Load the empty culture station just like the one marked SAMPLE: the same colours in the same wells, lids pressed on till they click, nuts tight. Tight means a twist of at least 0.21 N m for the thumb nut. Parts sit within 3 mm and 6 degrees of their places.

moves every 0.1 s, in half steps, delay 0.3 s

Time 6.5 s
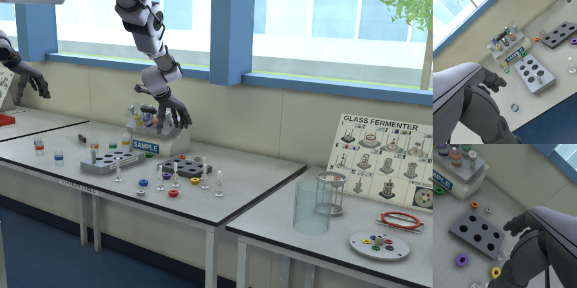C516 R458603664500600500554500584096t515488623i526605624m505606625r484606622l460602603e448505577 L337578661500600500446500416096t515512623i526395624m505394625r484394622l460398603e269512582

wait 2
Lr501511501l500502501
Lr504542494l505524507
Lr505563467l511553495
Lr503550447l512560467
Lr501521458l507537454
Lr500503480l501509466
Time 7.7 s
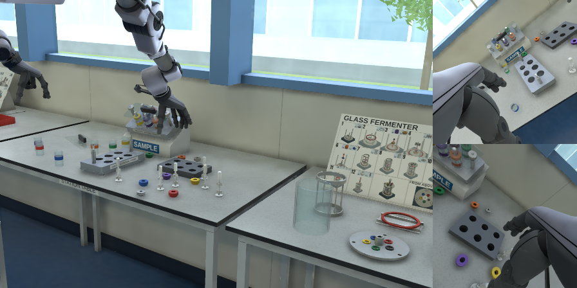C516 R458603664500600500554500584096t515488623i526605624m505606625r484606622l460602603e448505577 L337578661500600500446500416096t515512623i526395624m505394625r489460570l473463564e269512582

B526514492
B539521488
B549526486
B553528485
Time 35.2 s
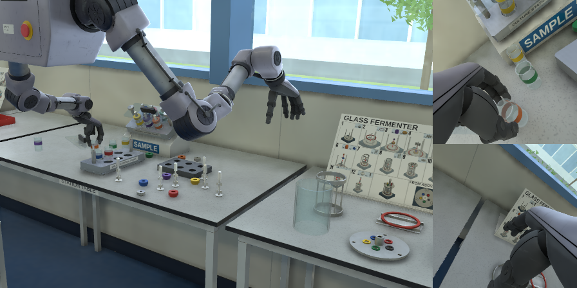C516 R551581617500600500568500574096t515488623i526605624m505606625r484606622l460602603e486569546 L367643749500600500450500413033t515477624i523430626m505430625r489460566l473462560e331575653

Lt504468488i499518494m500515493r500500497l500500497
L500498500t505462484i498519493m500515492
L506488496t503470489i499516495m500511495r500500497l500500497
L515476491r500500497l500500498
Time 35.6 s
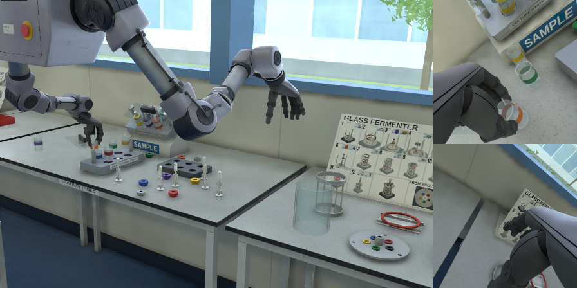C516 R551581617500600500568500574096t515488623i526605624m505606625r484606622l460602603e486569546 L367643749500600500450500413027t515476624i522433625m505435625r489460565l473462559e331575653

L532464476500504500500t503473491l500500498
L551456461500506500500t503474491i499515495m500511496r500500497l500500498
L566454450500506500500l500499498
L578452445498506500500t504473490i499516495m500512495r500499497l500499498
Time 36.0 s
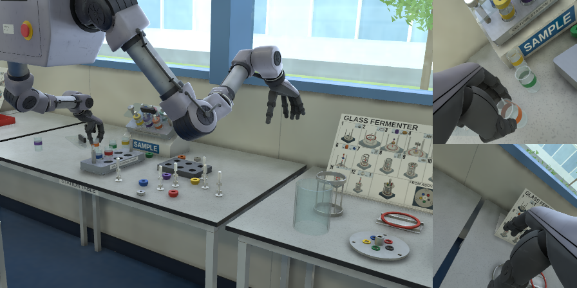C516 R551581617500600500568500574096t515488623i526605624m505606625r484606622l460602603e486569546 L369640748500600500450500414025t514474624i522433625m505434625r489460561l473462555e331575652

L584450442498508500500t504471490i499517495m500513495l500499498
L588452440500508500500t504471489r500499498l500499498
L589462436500508500500i499518494m500511496r500499499
L587476434498508500500t504472490m500510496r500499499l500499499
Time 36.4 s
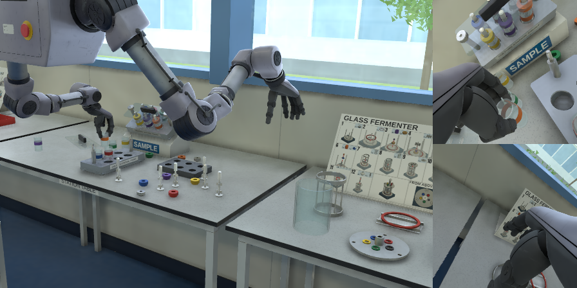C516 R551581617500600500568500574096t515488623i526605624m505606625r484606622l460602603e486569546 L383629737499600500446500416025t514473624i522433625m505435624r488460558l473461553e333579645

L580504441498508498500
L567530455498506500500t505474491r500499499
L542544473500504500500t504477492i499516495m500508497r500499499
L519540489t504483495i499513496m500505498
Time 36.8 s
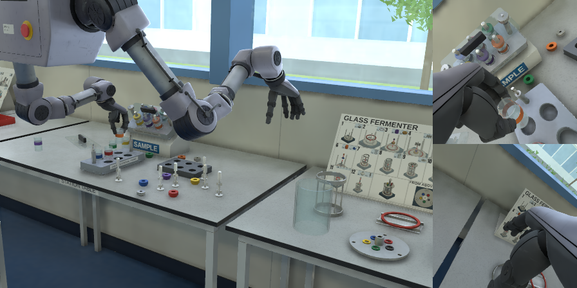C516 R551581617500600500568500574096t515488623i526605624m505606625r484606622l460602603e486569546 L402623723500600500441500419024t514473624i522432626m505435624r488458556l472460551e347583635

L504526498
L500510500t503482495
Lt502480494i499514496m500506498
Lt502477493i499515496m500507498
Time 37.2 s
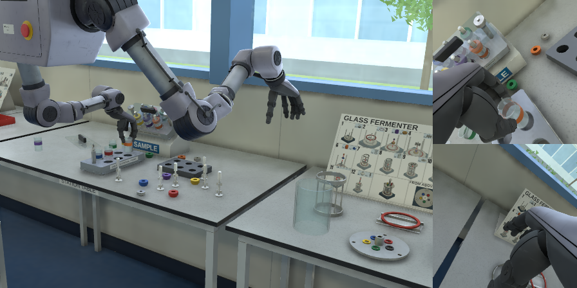C516 R551581617500600500568500574096t515488623i526605624m505606625r484606622l460602603e486569546 L409631718500600500439500421025t515474624i522432625m505435624r488457555l472460551e356584629

Lt503475492i499516495m500508497
L498502502496500496500t504474492
L496506502494500494500t504475492
L494508502496500494500t504476492
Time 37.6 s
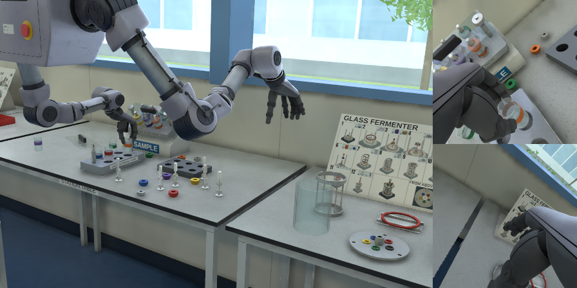C516 R551581617500600500568500574096t515488623i526605624m505606625r484606622l460602603e486569546 L409631718500600500439500421025t514474624i522432626m505435625r488457555l472460551e356584629

L498512500
L500520498
L500524498t503477493i499516495
L498526498
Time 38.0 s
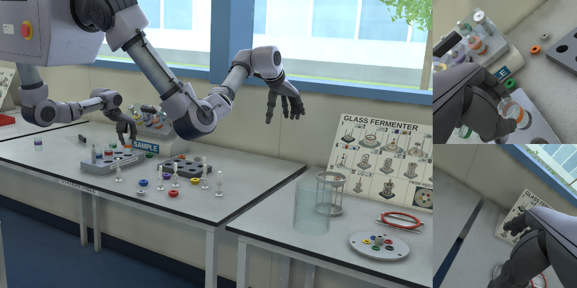C516 R551581617500600500568500574096t515488623i526605624m505606625r484606622l460602603e486569546 L409633719504600498439501421025t514473624i522432626m505435624r488457555l472460551e354584630

L496524500
L498518500t503478493m500507497
L498512500i499515496
L500508498
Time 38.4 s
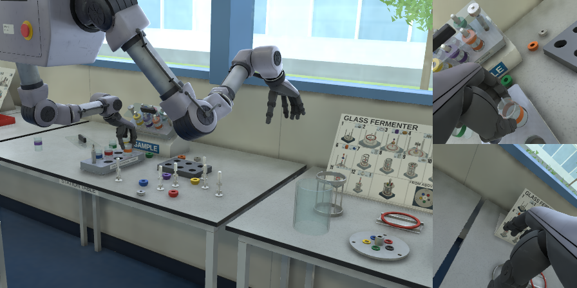C516 R551581617500600500568500574096t515488623i526605624m505606625r484606622l460602603e486569546 L409638718504600498439501421025t514473624i522432625m505435624r488457555l472460551e354584630

Lm500507498
Lt504477492i499516495
Lt504473491i499518495m500509497
Lt503478493i499514496m500508497
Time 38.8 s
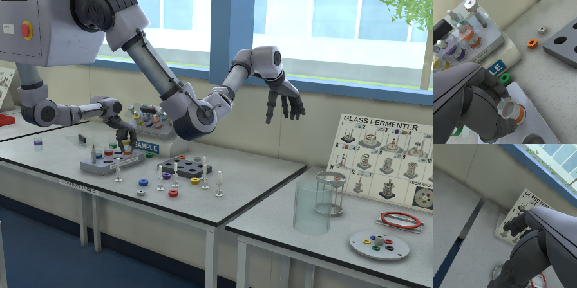C516 R551581617500600500568500574096t515488623i526605624m505606625r484606622l460602603e486569546 L409640718504600498439501421025t514474624i522432626m505436624r488457555l472460551e354584630

Lt501493498i500505499m500503499
Lt500501500i500499500m500499500
hold
Lt500501500i500499500m500499500
Li500499500m500499500
Lt500503500i500497500m500497500
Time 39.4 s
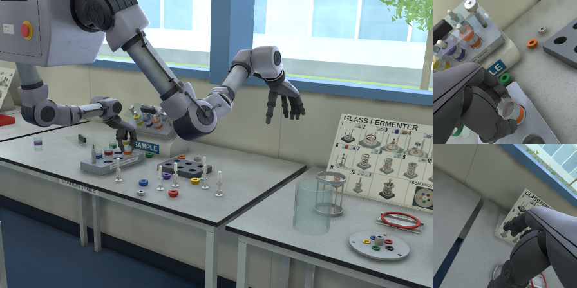C516 R551581617500600500568500574096t515488623i526605624m505606625r484606622l460602603e486569546 L409640719504600498439501421027t514475624i522432626m505435625r488457555l472460551e354584630

L500500500t500506500i501494499m500492500r500501503l500501502
Lt501507500i501493499m500489500r500501505l501502505
Li500496500m500493500r500501506l501502506
Lr500501506l500501505
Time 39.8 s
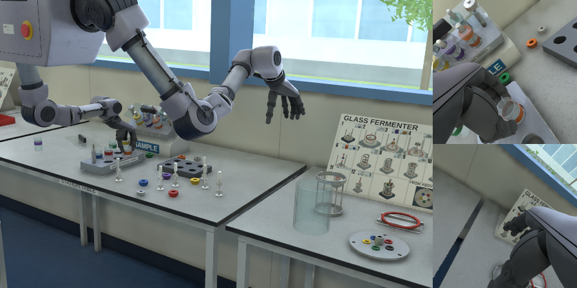C516 R551581617500600500568500574096t515488623i526605624m505606625r484606622l460602603e486569546 L409640718504600498439501421031t514476624i523429626m505433625r488457555l472460551e354584630

Lr500501505l500500503
L500498500r500501504l500500502
L500484502
L500464502l500500501
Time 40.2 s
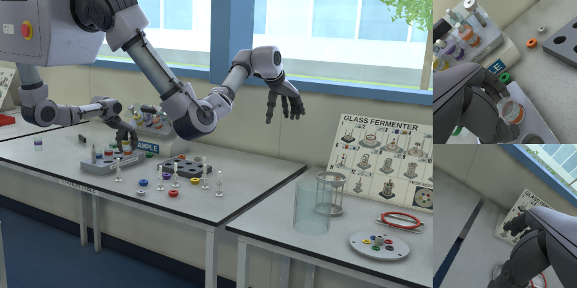C516 R551581617500600500568500574096t515488623i526605624m505606625r484606622l460602603e486569546 L409640718504600498439500421045t515483624i523423625m505423625r489459562l473462557e354584630

L498438506500498500500
L493422512500496500500
L480414529500488500500
L467422548500478502500
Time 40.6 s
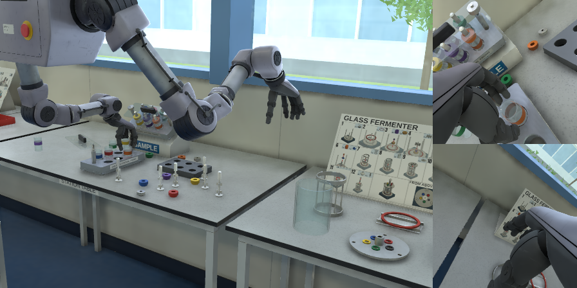C516 R551581617500600500568500574096t515488623i526605624m505606625r484606622l460602603e486569546 L409636719504600498439501421045t515483624i523423626m505423625r489460566l473462559e353584630

L455464567500470504500
L446508581500466504500
L444542584502464504500
L448556583502464502500
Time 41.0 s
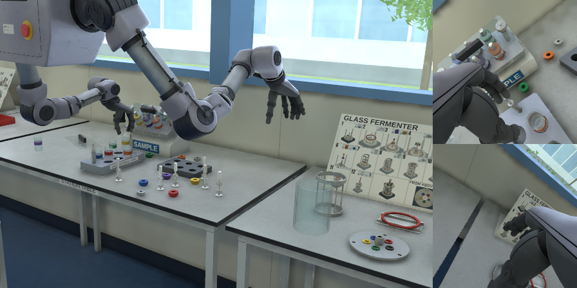C516 R551581617500600500568500574096t515488623i526605624m505606625r484606622l460602603e486569546 L405620724504600499447501415045t515483624i523423626m505423625r489460566l473462559e351583634

L455560573502466502500
L460556561502472502500
L471546542502480502500
L482536527502486502500
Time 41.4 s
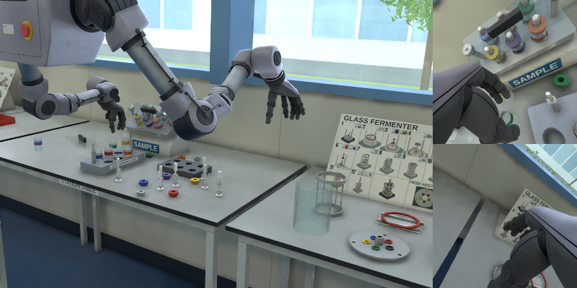C516 R551581617500600500568500574096t515488623i526605624m505606625r484606622l460602603e486569546 L393626741502600499470499405045t515483624i523423626m505423625r489460566l473462559e349580646

L493522514
hold
hold
hold
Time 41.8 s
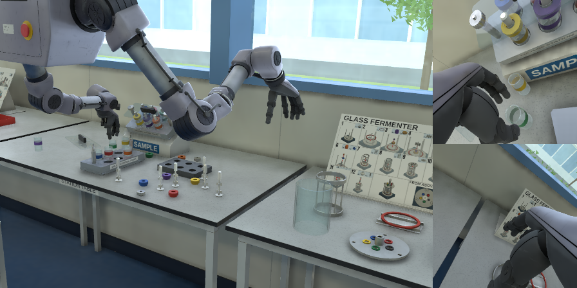C516 R551581617500600500568500574096t515488623i526605624m505606625r484606622l460602603e486569546 L387635752501600499486499401045t515483624i523423626m505423625r489460566l473462559e352576653

hold
L500510498
L500520498
L500526498
L502526500
